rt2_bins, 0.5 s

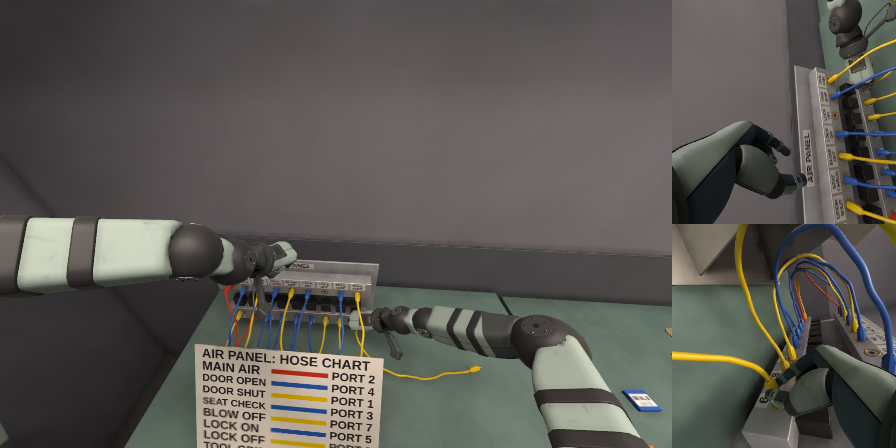R 556 -9 896, 43 14 -89, -6 99 13, 0, tips 14 29 104, 14 44 105, 6 38 53, -8 36 47. L 498 180 1202, 35 32 -88, -77 63 -8, 17, tips 12 -19 105, 13 -60 105, 5 -36 62, -8 -34 55. Base. Camera 143 9 1597, 81 9 -58, 11 -99 0

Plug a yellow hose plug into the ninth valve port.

0 128 128 130 129 122 127 254 128 128 128 128 128 128 128 128 128 128 128 128 128 128 128 128 128 128 200 128 128 128 128 128 128 128 128 128 128 128 128 128 128 128
